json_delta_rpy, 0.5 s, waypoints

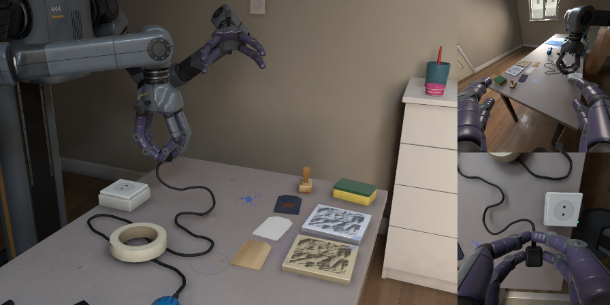R 585 -226 857, 3 1 -100, -100 -5 -3, 0, tips 22 -11 171, 22 4 168, -22 23 175, -22 -24 175. L 608 156 1029, 45 -80 -39, -88 -46 -8, 151, tips 22 88 176, 22 -88 176, -22 -88 176, -22 88 176. Camera 1164 -1153 1252, -37 86 -34, 92 40 1

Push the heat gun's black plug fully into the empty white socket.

{"right": {"position": {"x": -25.2, "y": -23.2, "z": 0.0}, "rotation": {"roll": -4.5, "pitch": -5.6, "yaw": 31.9}, "thumb": {"thumb_x": 0.0, "thumb_y": 5.2, "thumb_z": -2.3}, "index": {"index_x": 0.0, "index_y": -6.9, "index_z": -3.2}, "middle": {"middle_x": 0.0, "middle_y": -29.0, "middle_z": -12.0}, "ring": {"ring_x": 0.0, "ring_y": 29.9, "ring_z": -13.0}}, "left": {"position": {"x": 0.0, "y": 0.0, "z": 0.1}}}
